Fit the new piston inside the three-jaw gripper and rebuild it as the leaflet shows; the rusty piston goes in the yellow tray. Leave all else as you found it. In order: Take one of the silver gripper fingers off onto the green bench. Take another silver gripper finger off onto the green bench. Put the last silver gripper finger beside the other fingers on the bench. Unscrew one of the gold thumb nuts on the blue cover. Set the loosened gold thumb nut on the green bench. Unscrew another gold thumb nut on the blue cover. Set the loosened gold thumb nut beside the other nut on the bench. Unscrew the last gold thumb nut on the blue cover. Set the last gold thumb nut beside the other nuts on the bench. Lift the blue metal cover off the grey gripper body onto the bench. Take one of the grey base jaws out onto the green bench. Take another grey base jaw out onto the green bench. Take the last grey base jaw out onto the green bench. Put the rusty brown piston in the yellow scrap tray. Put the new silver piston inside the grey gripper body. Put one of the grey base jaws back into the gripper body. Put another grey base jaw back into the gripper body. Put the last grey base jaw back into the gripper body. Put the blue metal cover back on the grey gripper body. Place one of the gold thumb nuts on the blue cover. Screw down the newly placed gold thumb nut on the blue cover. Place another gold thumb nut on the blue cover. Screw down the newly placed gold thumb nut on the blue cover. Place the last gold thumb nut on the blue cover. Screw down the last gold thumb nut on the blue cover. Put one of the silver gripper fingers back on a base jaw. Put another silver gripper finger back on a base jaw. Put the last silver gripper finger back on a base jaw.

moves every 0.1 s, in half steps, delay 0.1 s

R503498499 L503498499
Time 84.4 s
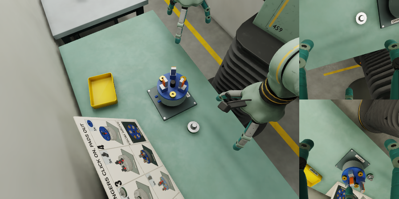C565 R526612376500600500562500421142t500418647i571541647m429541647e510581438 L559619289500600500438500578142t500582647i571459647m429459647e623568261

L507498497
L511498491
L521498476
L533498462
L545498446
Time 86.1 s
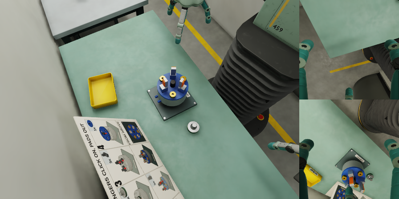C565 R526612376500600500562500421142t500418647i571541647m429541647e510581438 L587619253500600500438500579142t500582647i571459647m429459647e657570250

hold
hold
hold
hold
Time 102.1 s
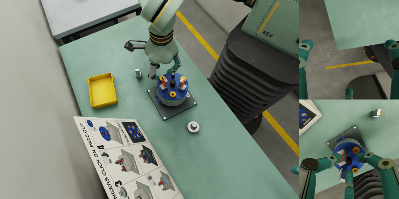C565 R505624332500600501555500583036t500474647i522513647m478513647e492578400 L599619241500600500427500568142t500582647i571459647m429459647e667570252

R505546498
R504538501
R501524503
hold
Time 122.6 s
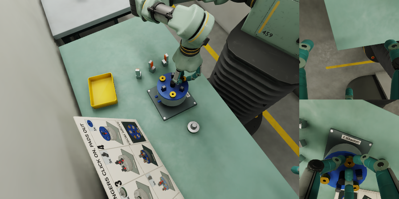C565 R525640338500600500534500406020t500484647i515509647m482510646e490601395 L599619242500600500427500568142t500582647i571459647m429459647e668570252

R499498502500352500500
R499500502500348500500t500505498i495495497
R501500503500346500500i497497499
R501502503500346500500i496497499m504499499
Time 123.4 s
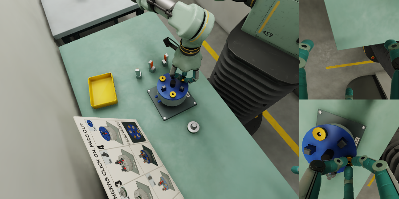C565 R525640338500600500593500536010t500489645i511508645m487506645e490589398 L599619242500600500427500568142t500582647i571459647m429459647e667570252

R501504503500346500500t500505497i491493494m509496495
R503504503500346500500
R503504503502346501500t500507496i489492493m511495494
R503502503502344501500
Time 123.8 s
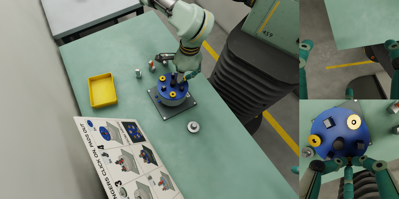C565 R525640338500600499536501593010t500488644i511507645m487506644e491585399 L599619242500600500427500568142t500582647i571459647m429459647e667570252

R503502503502344501500
R503502503500344500500
R502502505500346500500
R502502505500346500500
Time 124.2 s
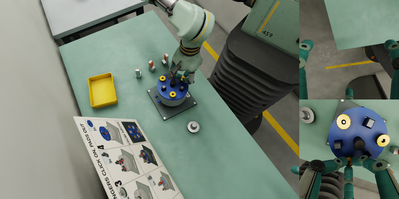C565 R525640338500600500455500590010t500488644i511507645m487506644e492581400 L599619241500600500427500568142t500582647i571459647m429459647e667570252

R502502505502346501500
R502502505502344501500
R502502505502344501500
R502502505502344501500
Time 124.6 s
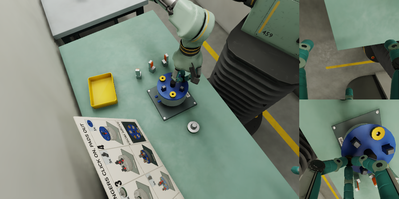C565 R525640337499600499404500527010t500488644i511507645m487506644e492577400 L599619241500600500427500568142t500582647i571459647m429459647e668570252

R502502505502346501500
R500502504503346499500
R500502504503346499500
R500502504502346501500
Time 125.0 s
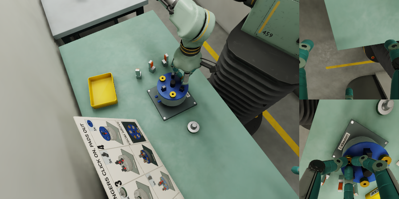C565 R525640337499600499415499447010t500488644i511507645m487506644e493574400 L599619241500600500427500568142t500582647i571459647m429459647e668570252

R500502504500370500500
R500502504500414500500
hold
hold
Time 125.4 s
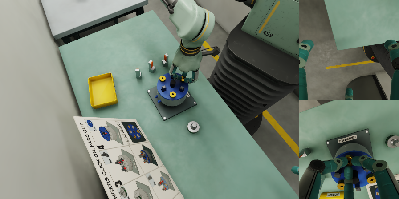C565 R525639337500600499471499404010t500488644i511507645m487506644e494572401 L599619241500600500427500568142t500582647i571459647m429459647e668570252

hold
hold
hold
Rt500506497i489493494m510495495
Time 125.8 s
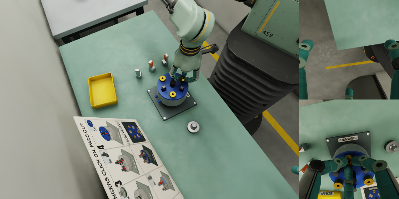C565 R525639337500600499478499402010t500488644i511507645m487506644e494572401 L599619241500600500427500568142t500582647i571459647m429459647e667570252

R500500504t500499499i497498497m503499498
R500498504t500492502i505503501m496504501
R500494504i506503502m495504502
R500492504t500491504i507504503
R501490503500508500500t500496502i504502502
R501492503500544500500t500499501
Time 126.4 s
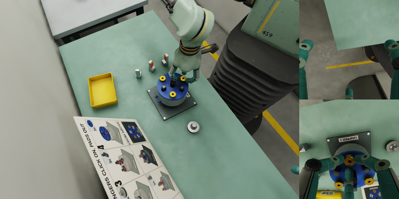C565 R525639338500600500477500403025t500479647i518510647m483510646e494571401 L599619242500600500427500568142t500582647i571459647m429459647e667570252

R501494503500588500500
R501496503500624500500t500501499
R501498503500642500500
R501498503500650500500
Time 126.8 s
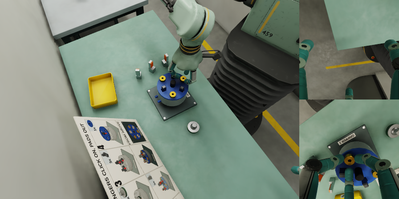C565 R525638338500600500438500422025t500480647i518510647m482510646e494572401 L599619242500600500427500568142t500582647i571459647m429459647e668570252

R501498503500652500500
R501498503500652500500
R501498503500652500500
R501498503500652500500
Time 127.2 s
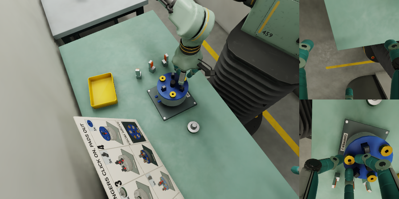C565 R525638338500600500400500492025t500480646i518510647m482510646e493575401 L599619242500600500427500568142t500582647i571459647m429459647e668570252

R501498503500652500500
R501498503500650500500
R502498501499650502500
R501498503500652500500
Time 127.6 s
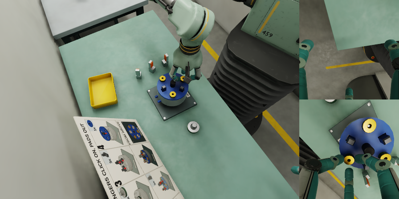C565 R525638338500600500426500567025t500480646i518510647m482510646e492578400 L599619242500600500427500568142t500582647i571459647m429459647e668570252

R502498501500652500500
R501498503500652500500
R501498503500652500500
R501498503500652500500
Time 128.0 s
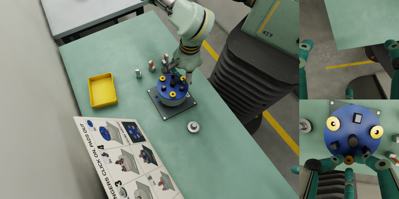C565 R525638338500600500508500600025t500480646i518510647m482510646e491583400 L599619242500600500427500568142t500582647i571459647m429459647e668570252

R501498503500652500500
R501498503500652500500
R502498501500650500500
R502498501500650500500
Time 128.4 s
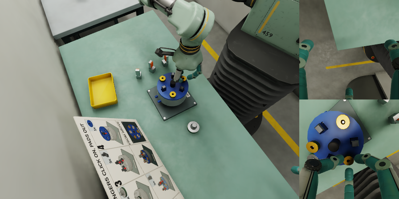C565 R525638338500600500572500570025t500480646i518510647m482510646e491586399 L599619242500600500427500568142t500582647i571459647m429459647e668570252

R502498501500650500500
R501498503500652500500
R501498503500652500500
R501498503500652500500
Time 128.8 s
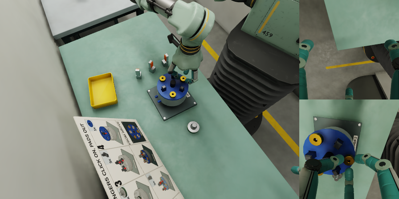C565 R525638338500600500600500496025t500480646i518510647m482510646e490591398 L599619242500600500427500568142t500582647i571459647m429459647e668570252

R501498503500652500500t500503500i496497499m503498500
R501498503500652500500t500504500i495497499m504498500
R501500503500646500500t500504500
R502506501500620500500t500504500i496498500m504498500
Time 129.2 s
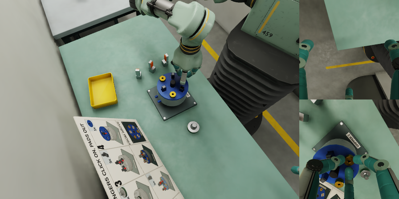C565 R525638338500600500565500424018t500483646i514508646m485509646e490596397 L599619242500600500427500568142t500582647i571459647m429459647e668570252

R502510501500580500500t500501500i499500500m501500500
R500508500500506500500t500503499i496498498m505497498
R501506503500434500500t500507497i491495495m509495495
R500504504500382500500t500505498i493496497m506496497
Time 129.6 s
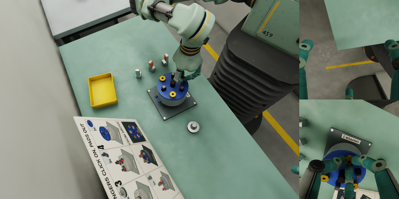C565 R525639338500600500534500406012t500486646i512507646m487507646e490600395 L599619242500600500427500568142t500582647i571459647m429459647e668570252

R500504504500356500500t500504498i493496497m507497497
R500504504502348501500t500504498i492495496m508497496
R500504504502344501500i492494496m510496496
R499504504502342501500t500506498i491494495m511496495
